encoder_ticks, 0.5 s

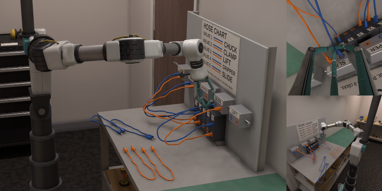R joints 103 38 -112 83 91 -68 15, 742 -264 218, 25 0 -97, 85 49 22, 1, tips 0 -6 199, 9 4 197, -5 2 198. Torso joints 456. Base. Camera -143 -2156 1025, 27 90 -34, 96 -29 1
3224,2484,778,2987,3088,1278,2221,1,0,-6,199,9,4,197,-5,2,198,456,0,0,2048

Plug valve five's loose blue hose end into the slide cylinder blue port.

3219,2465,786,2952,3097,1273,2203,0,0,-1,197,-6,-3,191,0,0,195,456,0,0,2048
